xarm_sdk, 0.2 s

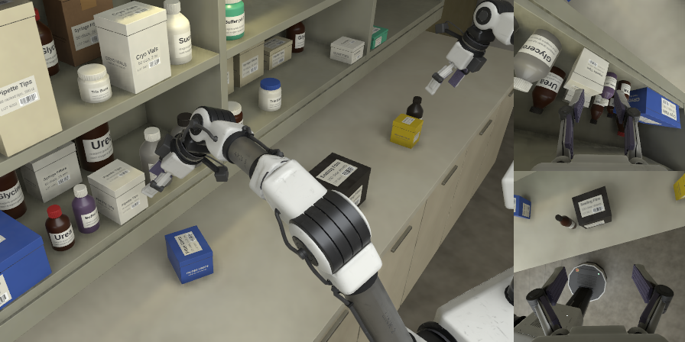R 552 -254 493, 31 17 -93, 17 -98 -12, 96. L 599 511 452, 53 40 -75, -77 60 -23, 47. Camera -265 770 1109, 70 -41 -58, -50 -86 1
right.set_servo_cartesian([552.2, -254.2, 493.4, -172.7, -19.5, 7.6])
right.set_gripper_position(850)
left.set_servo_cartesian([599.4, 511.4, 452.2, -163.2, 38.9, -117.1])
left.set_gripper_position(419)

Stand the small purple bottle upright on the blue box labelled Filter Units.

right.set_servo_cartesian([552.3, -253.9, 493.4, -172.7, -19.6, 7.6])
left.set_servo_cartesian([605.1, 537.6, 451.1, -169.5, 44.6, -127.4])
left.set_gripper_position(414)
